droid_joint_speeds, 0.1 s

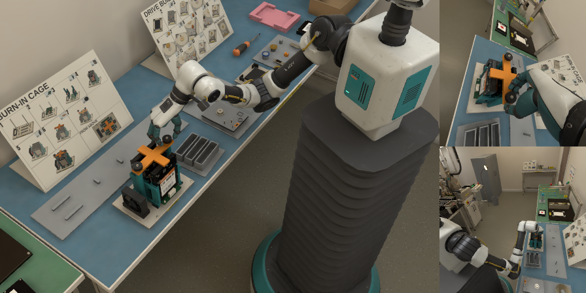R joints 18 24 115 20 -94 14, 489 -334 1056, 0 0 -100, 100 -9 0, 35, tips 15 22 124, 24 71 125, 6 72 125, -10 40 66, -22 40 59. Torso joints 454. Base. Camera 934 601 2154, -38 -55 -74, -83 56 1

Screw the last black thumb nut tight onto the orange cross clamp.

[-0.03, 0.08, -0.03, 0.07, 0.06, 0.02, 0.69, -0.002, 0.037, 0.000, -0.009, -0.040, 0.003, 0.000, -0.048, 0.001, 0.000, 0.000, 0.000, 0.000, 0.000, 0.000, 0.000, 0.000, 0.000, 0.00]
